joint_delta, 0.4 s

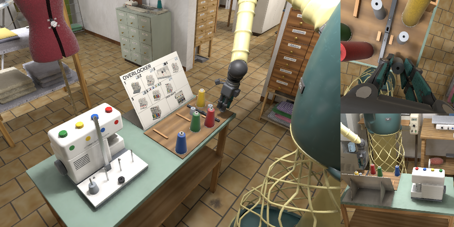R joints 120 50 10 140 -139 -47 128, 432 -332 83, 16 -8 -98, -43 -90 0, 28. Torso joints 780. Camera 402 705 794, 24 -76 -61, -95 -30 0

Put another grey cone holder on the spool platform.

R597446499512624534459491 T499
